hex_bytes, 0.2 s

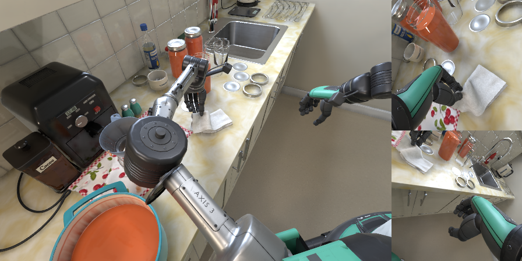R 342 472 440, 1 100 -1, -38 1 92, 36, tips 15 21 124, 21 72 125, 4 72 125, -13 73 122, -27 75 109. L -16 517 542, 6 95 -30, 19 -31 -93, 2, tips 12 -33 125, 21 -48 125, 4 -51 126, -12 -47 122, -27 -49 109. Camera 576, -6 76 65, 100 7 0

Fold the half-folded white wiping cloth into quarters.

800800800800800800A008008008008008008008008008008008008008008008007ED7F7800800800800FFF800800800800800800800800800800800800800800800
